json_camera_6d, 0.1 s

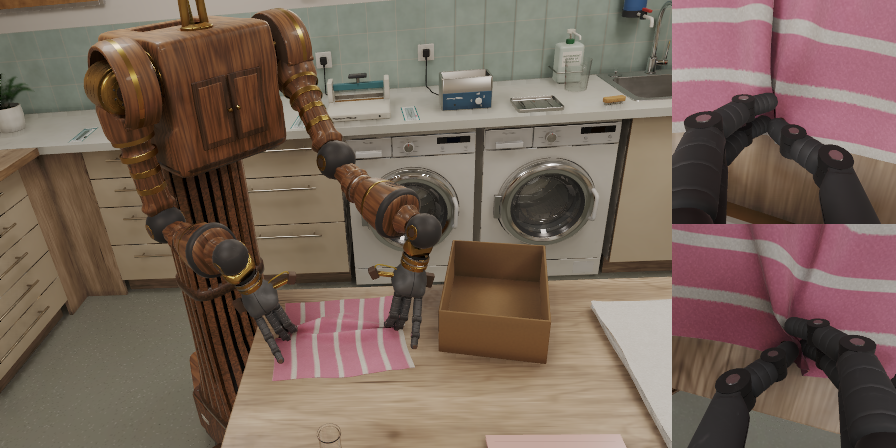R -122 243 1294, 43 74 51, 26 44 -86, 0, tips 0 4 144, 23 10 147, 0 20 150, -23 103 129. L 141 219 1290, -20 88 44, -2 -45 89, 0, tips 0 -5 142, 23 -15 146, 0 -18 148, -23 -103 128. Camera 827, -9 -88 -47
{"right": {"position": [-0.122, 0.243, 1.294], "rotation": [0.866, -0.500, 0.003, 0.260, 0.444, -0.857], "gripper": 0.000, "thumb": [0.000, 0.004, 0.144], "index": [0.023, 0.010, 0.147], "middle": [0.000, 0.020, 0.150], "ring": [-0.023, 0.103, 0.129]}, "left": {"position": [0.141, 0.219, 1.290], "rotation": [-0.980, -0.167, -0.110, -0.023, -0.451, 0.892], "gripper": 0.000, "thumb": [0.000, -0.005, 0.142], "index": [0.023, -0.015, 0.146], "middle": [0.000, -0.018, 0.148], "ring": [-0.023, -0.103, 0.128]}}

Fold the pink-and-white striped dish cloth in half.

{"right": {"position": [-0.123, 0.246, 1.297], "rotation": [0.868, -0.496, 0.002, 0.262, 0.454, -0.851], "gripper": 0.000, "thumb": [0.000, 0.006, 0.143], "index": [0.023, 0.010, 0.146], "middle": [0.000, 0.014, 0.149], "ring": [-0.023, 0.105, 0.126]}, "left": {"position": [0.141, 0.215, 1.277], "rotation": [-0.980, -0.166, -0.110, -0.024, -0.453, 0.891], "gripper": 0.000, "thumb": [0.000, -0.008, 0.141], "index": [0.023, -0.015, 0.146], "middle": [0.000, -0.015, 0.146], "ring": [-0.023, -0.103, 0.128]}}
